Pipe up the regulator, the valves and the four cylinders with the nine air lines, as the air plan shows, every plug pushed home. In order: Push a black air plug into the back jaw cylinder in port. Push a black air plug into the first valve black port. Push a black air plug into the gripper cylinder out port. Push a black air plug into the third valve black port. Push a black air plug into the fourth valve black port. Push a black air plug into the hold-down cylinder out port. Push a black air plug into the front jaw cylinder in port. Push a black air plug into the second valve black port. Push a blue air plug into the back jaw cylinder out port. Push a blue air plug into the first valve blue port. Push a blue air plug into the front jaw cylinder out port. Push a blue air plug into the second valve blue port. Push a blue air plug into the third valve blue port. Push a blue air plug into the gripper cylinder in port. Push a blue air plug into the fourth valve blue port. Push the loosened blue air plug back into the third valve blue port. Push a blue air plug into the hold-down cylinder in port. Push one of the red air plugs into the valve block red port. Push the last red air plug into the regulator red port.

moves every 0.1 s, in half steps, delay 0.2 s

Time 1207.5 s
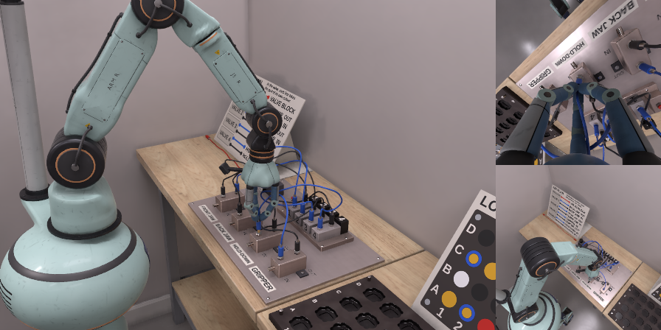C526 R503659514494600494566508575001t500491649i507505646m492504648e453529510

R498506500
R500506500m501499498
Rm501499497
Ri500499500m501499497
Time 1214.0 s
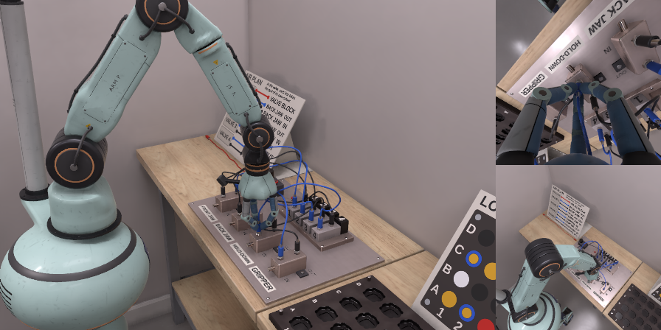C526 R503667514500600500570500571006t500490646i509506646m490506647e456531509

R498516498
R498516498
R498518498
R498522500
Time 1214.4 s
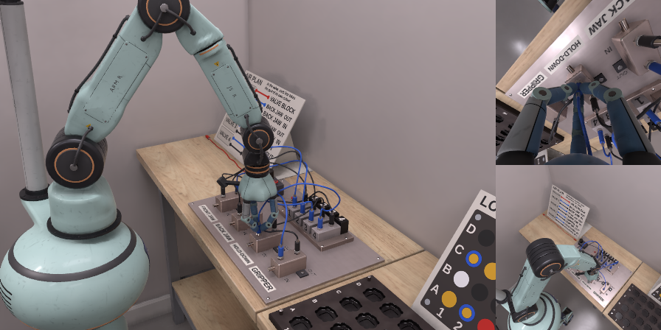C526 R503667514501600500570499571005t500490646i509506646m490506647e457531509

hold
R498522498
hold
hold
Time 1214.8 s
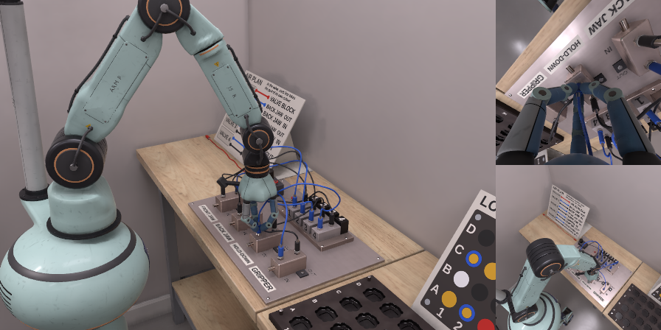C526 R503667514501600500570499571005t500490645i509506646m490506646e457531509

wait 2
R498518500
R498512500
R498508498
R498504498
R498500498
R498496498
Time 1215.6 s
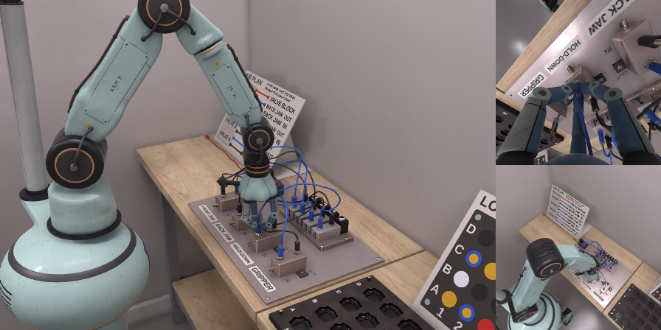C526 R503667514500600500570500571005t500490645i509506646m490506646e456531509

R498492500
R498490500
hold
hold
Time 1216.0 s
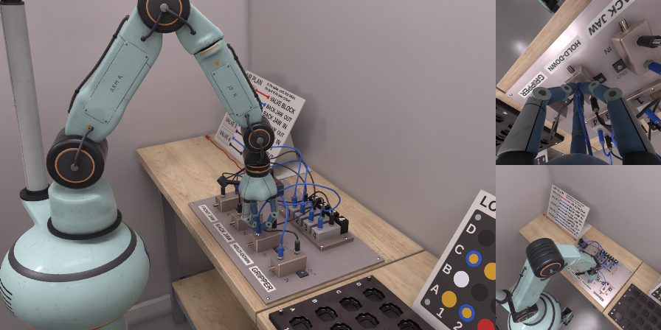C526 R503667514500600500570500571006t500490646i509506646m490506647e456531509

hold
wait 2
R498496498t500521487i474484479m528483478
R498498498t500509494i486492490m515491489
Rt500495499i503501498m499500497
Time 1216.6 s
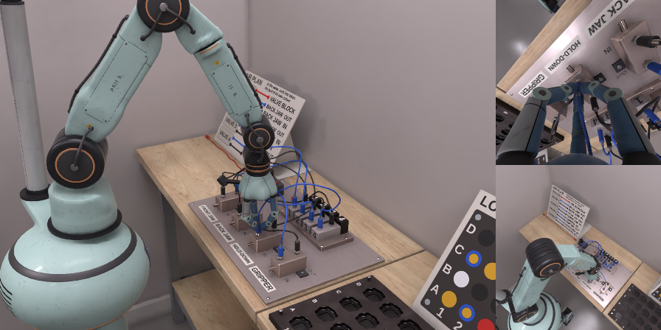C526 R503666514500600500570500571006t500490646i509506646m490506647e456531509

Rt500490501i509504501m493504500
Rt500490501i510505501m492504500
Rm492504501
R500494500t500498500i503502500m496502500
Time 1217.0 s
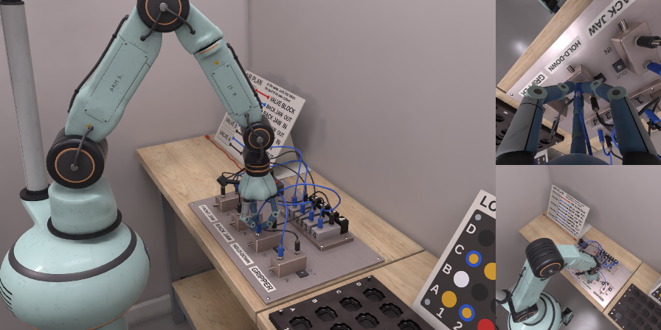C526 R503666514500600500570500571023t500480646i517509646m484510646e456531509

R500486500m499500500
R500480500m501499500
R498476498i499500500
R498474498
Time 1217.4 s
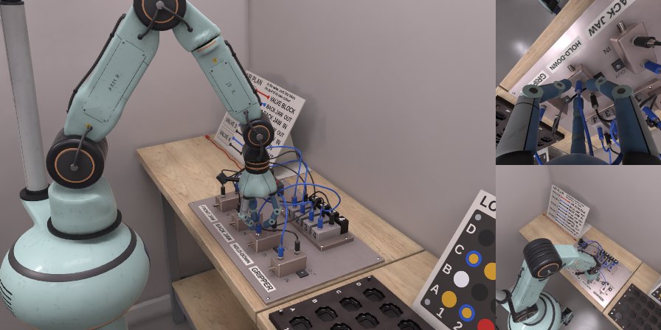C526 R503663514500600500570500571026t500479646i518510646m481510646e454529509

R496474496
R495474494
R493476491
R491478489
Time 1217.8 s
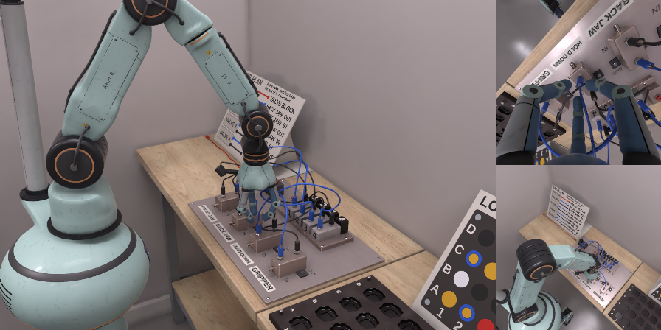C526 R502658513500600500570500571025t500479646i518511646m482510646e449526508

R488480487
R488478487
R489476489
R491476491
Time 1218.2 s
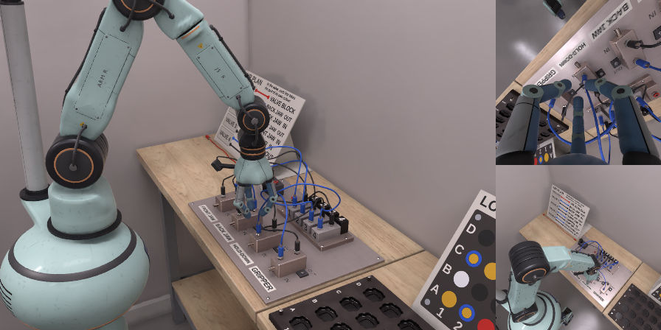C526 R500653510500600500570500571025t500479646i518511646m482510646e444524506

R491476491
R491474491
R491474489
R491476491
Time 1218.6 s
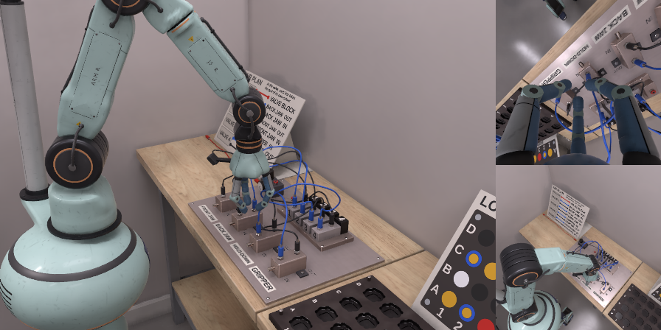C526 R498647508500600500570500571025t500479646i518511646m482510646e438521505

R491476491
R493474493
R493476495
R496480496
